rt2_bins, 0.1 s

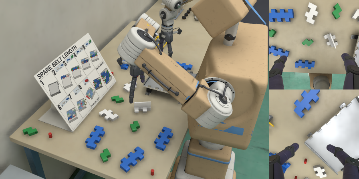R 328 -373 990, 0 1 -100, -65 76 1, 66, tips 0 -45 146, 0 38 146. L 344 39 1052, 0 0 -100, 0 -100 0, 126, tips 0 75 146, 0 -74 147. Base. Camera 20 990 1830, 26 -75 -61, -94 -33 0

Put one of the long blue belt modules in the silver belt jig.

0 125 120 123 128 128 141 138 128 126 128 128 136 130 128 128 128 128 128 128 0 128 128 128 128 128 128 128 128 128
